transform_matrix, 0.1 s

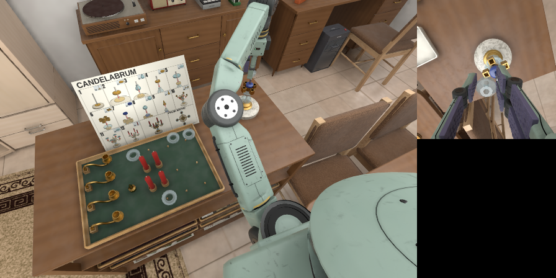R 784 -172 243, -1 0 -100, 94 -34 -1, 30. Base. Camera 210 206 763, 52 -19 -83, -32 -95 2
matrix: 0.342 0.939 -0.014 0.784 0.940 -0.342 -0.003 -0.172 -0.007 -0.012 -1.000 0.243; gripper: 0.030
base: 0.000 0.000 0.000

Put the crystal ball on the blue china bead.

matrix: 0.342 0.940 0.004 0.801 0.940 -0.342 -0.004 -0.184 -0.003 0.005 -1.000 0.238; gripper: 0.025
